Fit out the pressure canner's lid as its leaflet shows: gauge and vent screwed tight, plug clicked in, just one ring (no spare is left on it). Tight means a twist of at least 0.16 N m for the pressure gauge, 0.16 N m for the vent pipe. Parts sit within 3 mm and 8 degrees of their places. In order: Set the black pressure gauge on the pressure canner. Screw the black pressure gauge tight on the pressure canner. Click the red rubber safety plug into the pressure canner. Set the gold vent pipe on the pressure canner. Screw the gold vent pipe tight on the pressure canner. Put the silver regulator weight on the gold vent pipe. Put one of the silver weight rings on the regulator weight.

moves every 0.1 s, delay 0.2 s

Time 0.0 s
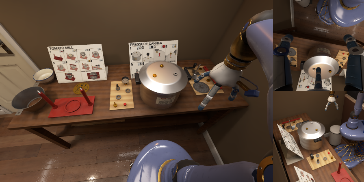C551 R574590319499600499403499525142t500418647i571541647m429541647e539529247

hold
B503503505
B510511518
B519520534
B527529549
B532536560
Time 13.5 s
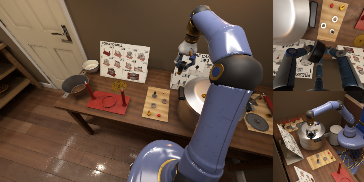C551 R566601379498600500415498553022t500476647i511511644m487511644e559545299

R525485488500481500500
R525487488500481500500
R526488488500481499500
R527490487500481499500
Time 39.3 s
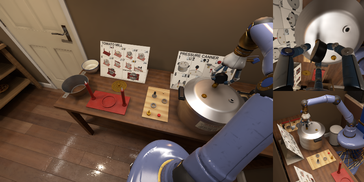C551 R615607360500600498443498418049t500469647i527516647m471517647e579545287

Rt500505500i501500499
Rt500505500
Rt500505500
Rt500505500
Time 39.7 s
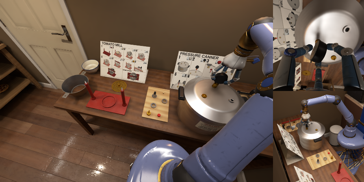C551 R615607360500600498443498418046t500475647i528517647m470518647e579545287

Rt500505500
Rt500505500
Rt500501499i499499500m503498499
Rt500504498i494496499m508495498
Rt500507496i490493496m512493496
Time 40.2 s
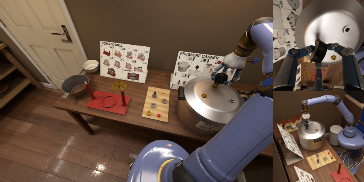C551 R615607361500600498443499418042t500480647i528517646m470518647e579545287

Rt500509496i489493496m512493496
Ri493494497m509493496
Rm504492498
Rt500509496i497493498
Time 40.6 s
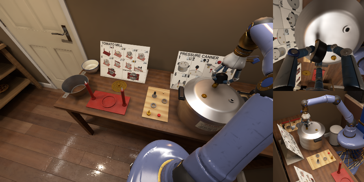C551 R615607360500600498443498418034t500481646i522516645m477517645e579545287

Rm502491498
hold
hold
hold
Rt500508496i498492498m501491498
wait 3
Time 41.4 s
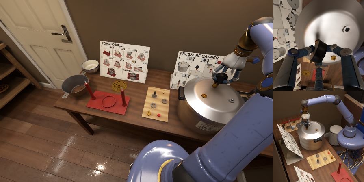C551 R615607360500600498443498418034t500480646i522515645m476516646e579545287

hold
Rt500510496i499492499m500491499
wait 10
R501499501500508500500
R501499501500518500500
R501499501500529500500
R501499500500536499500
R502499500500539499500
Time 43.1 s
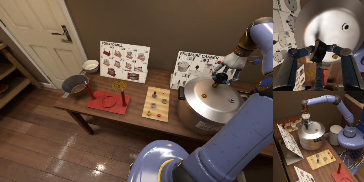C551 R615607360499600498429498429034t500480646i522515645m476516646e578545288

R502499500500541500500
R502499500500541500500
R502499499500540500500
R502499499500541500500
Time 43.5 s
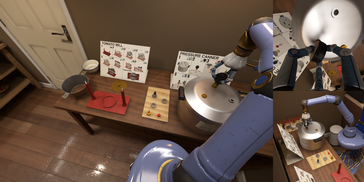C551 R614607360499600499402498480034t500480646i522515646m476516646e576544289

R502499499500541500500
R502499499500540499500
R502499499500540500500
R501499498499541500500
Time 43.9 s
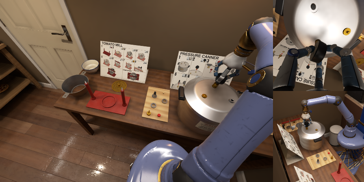C551 R614607359498600500408498539034t500480646i522515646m476516646e573544290

R501499498499540500500
R501499498500540500500
R501499498500540500500
R501499498499541500500
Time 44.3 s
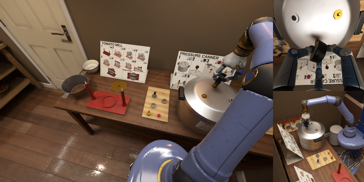C551 R613607360498600501446498584034t500480646i522515646m476516646e571544291

R501499498499541500500
R500499497500540500500
R500499497500540500500
R499499498500541500500
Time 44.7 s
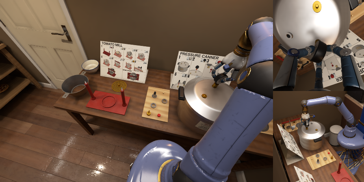C551 R612607361499600501503499600034t500480646i522515646m476516646e569544292

R499499498500540500500
R499499498499540500500
R499498498499540500500
R498498498500540500500
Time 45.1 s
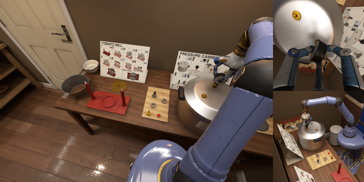C551 R612607361500600502560498580034t500481646i522515646m476516646e567544294

R498498498500540500500
R498499499500540501500
R498499499500540500500
R498499499500540500500
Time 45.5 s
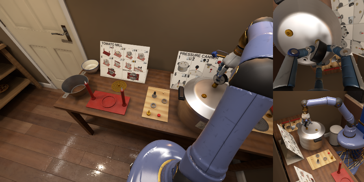C551 R613607362501600501595498533034t500481646i522515646m476516646e565544295

R498499499500540500500
R498500499500540500500
R498500499500540500500
R498500500500540501500
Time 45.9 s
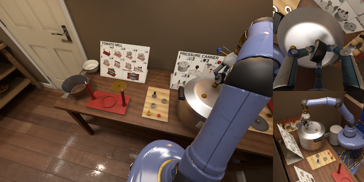C551 R614607362502600501596498473034t500481646i522515646m476516646e563544297

R498500500500540501500
R498500501500540500500
R498500501500540500500
R498500501500540500500
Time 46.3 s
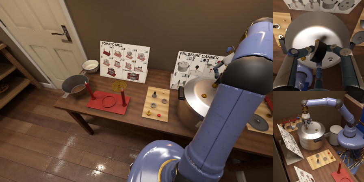C551 R615607362502600500558499419034t500481646i522515646m476516646e562545298

R499500501500541500500
R499500501500540500500
R500500501500540500500
R500500501500540500500
